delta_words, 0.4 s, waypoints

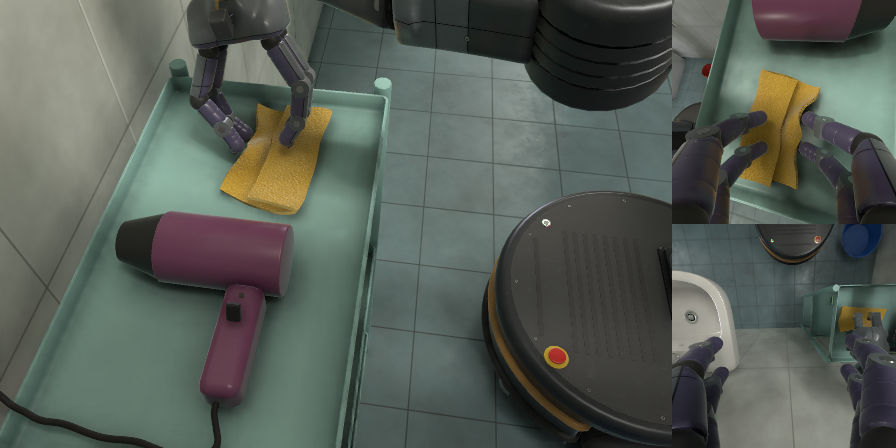R -24 234 801, 0 100 0, -15 0 -99, 151, tips 22 -87 176, 22 87 176, -22 87 176, -22 -87 176. L -92 515 521, 15 89 -44, -99 17 0, 43, tips 22 31 176, 22 -31 176, -22 -31 176, -22 31 176. Camera 1356, -1 81 59, 100 1 0

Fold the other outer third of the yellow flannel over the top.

R right 0 L right 2 up 3 near 3 tipaway 8 cw 4 tipright 1 close 1t500500500i500500500m500500500r500500500
